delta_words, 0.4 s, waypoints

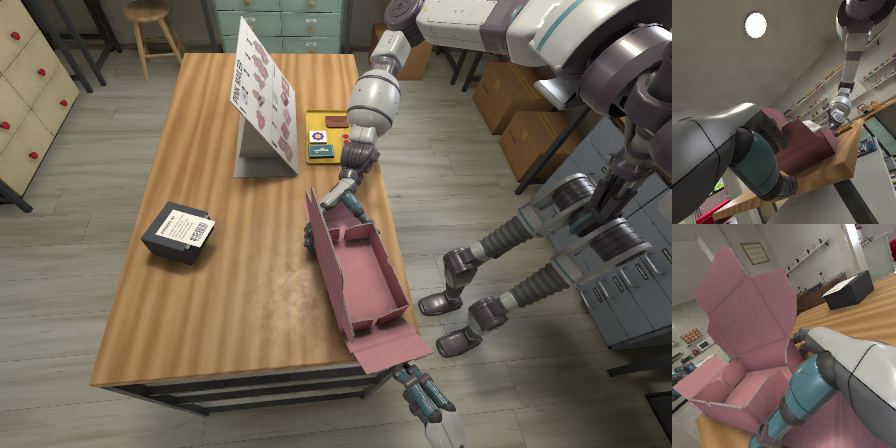R 69 729 447, 30 41 -86, -92 -10 -37, 119, tips 34 -24 148, 34 162 133, 7 148 150. L 186 701 99, -42 53 74, 26 85 -46, 52, tips 21 -22 153, 29 -93 155, 6 -94 155. Base. Camera 1574, 5 83 56, 100 -6 0

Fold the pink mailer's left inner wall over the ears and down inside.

R right 0t499501501i500500500m500498501 L left 15 up 27 away 50 cw 1 close 2t500499500i500501500m500502500 B500500500
